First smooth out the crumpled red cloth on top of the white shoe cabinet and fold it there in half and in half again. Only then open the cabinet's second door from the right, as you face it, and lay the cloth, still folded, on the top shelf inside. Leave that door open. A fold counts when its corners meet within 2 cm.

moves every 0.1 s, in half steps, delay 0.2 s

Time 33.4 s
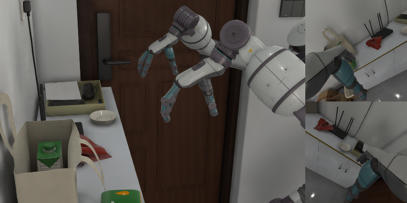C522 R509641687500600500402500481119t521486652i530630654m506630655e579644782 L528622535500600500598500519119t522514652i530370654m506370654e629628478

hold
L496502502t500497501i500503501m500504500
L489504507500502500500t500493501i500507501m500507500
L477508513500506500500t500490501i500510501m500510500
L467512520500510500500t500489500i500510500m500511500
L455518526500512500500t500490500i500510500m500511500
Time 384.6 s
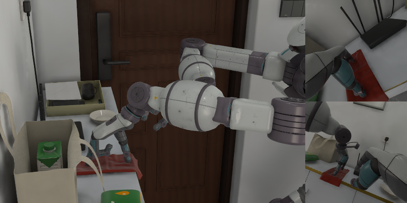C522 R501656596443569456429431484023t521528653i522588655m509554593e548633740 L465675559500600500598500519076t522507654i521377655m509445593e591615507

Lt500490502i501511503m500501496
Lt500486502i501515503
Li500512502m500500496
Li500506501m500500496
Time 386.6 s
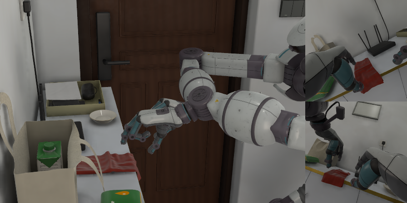C522 R502664594434556450441420489023t521528653i522588655m509554593e548646740 L492659557455589507589544516047t521488653i522395655m509446593e626621480

R498528486495498516500e498538486 L533532483503508535500t500491500i500510500
R497528485495498516500e497532485 L529534482505508536500t500492500i500505500
R497526485495496516500 L526536482505508536500t500497500i500503500
R497526485495496516500 L523538483502508537500t500502500i500502500
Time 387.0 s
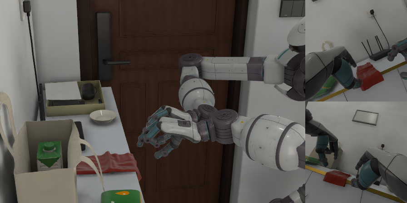C522 R502668592430548447449414490023t521528653i522588655m509554593e548653738 L500661554436576511577562513032t521479654i522407655m509446593e641634473

R495528484495498516500 L518540486500508536500t501497499i501506499m500500499
R489528481497498518500 L506544489500506536500t500498500i500501500m499500500
R484528478497498518500e496530472 L493550492497504536500e492554507
R478530476495500519500e493528467 L484554498496502538500m500500501e472554514
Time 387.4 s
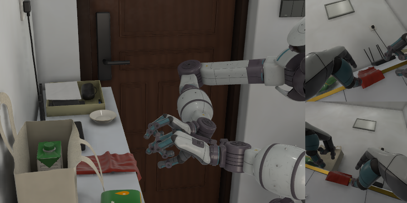C522 R501674588425535443462408493023t521528653i522588655m509554593e548661734 L506668551417554517556582510025t521475653i522412655m509446593e651647471

R478530476495500519500e494528462 L478554503495500536500
R482528478498500516500 L478552503496500532500
R485518481497500513500 L482540504496500528500
R490514487498500509500 L488528503497500520500
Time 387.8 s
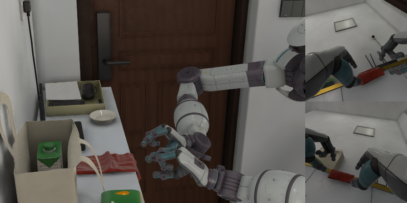C522 R497679582422523442475403496023t521528653i522588655m509554593e547667727 L503677550406531517532594506023t521473654i522412655m508446593e647659473

R493508492498500506500 L492518501499500512500
R497504498 L497508500499500504500
hold
L500500500
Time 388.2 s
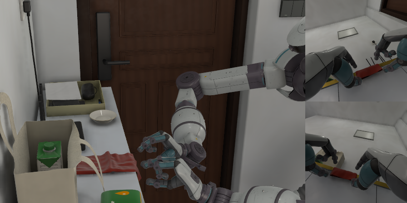C522 R494682579420516442483402497023t521528653i522588655m509554593e546671723 L500683551403516517517598504023t521473654i522412655m509446593e642666476

hold
Rt500498500i500502500 Lt500501500i500499500
R498500499t500494500i499505500 L497502500t500504500i499495500
R497500498502500501500t500491500i499509500 L496502502t500508500i499492500
R494500498t500491500i499509500 L493502502t500510500i499491500
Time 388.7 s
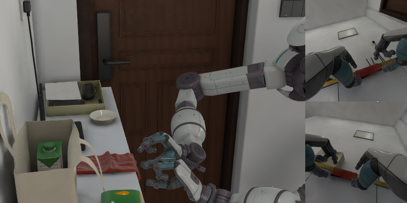C522 R494682579420516442483402497023t521528653i522588655m509554593e546671723 L500684551403516517517599503024t521473654i522412655m509446593e641666476

R494500498 L493502502
R495500496 L493502502
R494500495 L492502501500498500500
R492498494 L489500501
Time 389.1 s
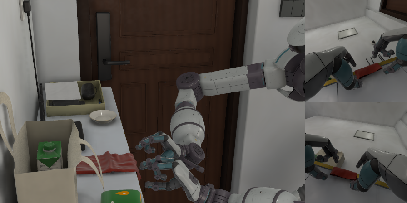C522 R493682579420515442483401497037t521518653i521598655m509554593e546671722 L499684551403516517517598503038t521482654i521402655m509446593e640667477

R486498492 L483500502
R477496490e494490488 L474498500
R469496488e492488484 L467496500
R467494490e494490488 L466494499
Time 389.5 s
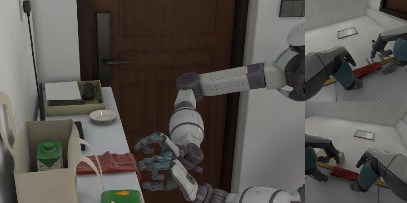C522 R491682577420515442483401497039t521518653i521599655m509554593e546671721 L496684551403516516517599503039t521483654i521402655m509446593e638668478

R472498494 L472496496
R482496497 L481498498
R488498499 L486500499t500499500
R488500499 L486502499
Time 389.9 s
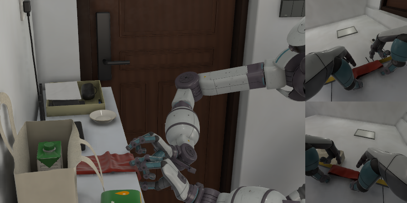C522 R485681575420515442483401497039t521517653i521599655m509554593e545669718 L489683551403516516517599503040t521484653i521402655m509446593e634668479

R488504499
Lt500497500
Rt499503501 Lt500496500
hold
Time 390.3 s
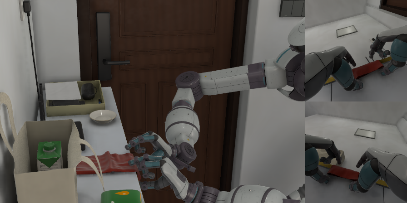C522 R485680575420516442483402496041t522515653i521599655m509554593e545669718 L489683551403518516518598503041t522485653i521402655m509446593e634668479

R493502499t499504501 L490502500t500495500
R496502499t499504500 L494502501
R498498499 L499498502
R501494498 L502492501t499495500
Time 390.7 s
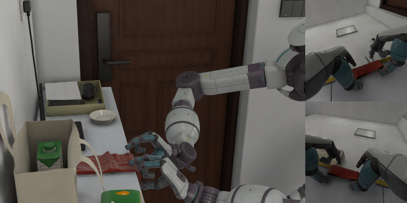C522 R485681575420517442482402496041t522515654i521599655m509554593e545669718 L489683551403518516519598503041t522485653i521402655m509446593e634668479

R503488500t499504499 L503488502e500490497
R504488501 L504486501t499496499
R506490502t500500499 L507490501t500499499
R509494502t500502500i500497500 L512494501t500498500i500503500
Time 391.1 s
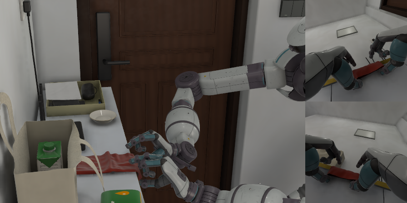C522 R485679575420516442483402497037t521519653i521599655m509554593e545669718 L490681551403517516517598503037t521481653i521402655m509446593e634667479

R509494502t501505500i501494500e499494502 L513496503t501496501i501507500
R509496502t500508501i501491500e499492502 L512496501t500492501i501510500
R509498502t500510500i501490500 L512498501t500490500i501511500
R509500502t500510500i501489500 L510500503t500489500i501511500
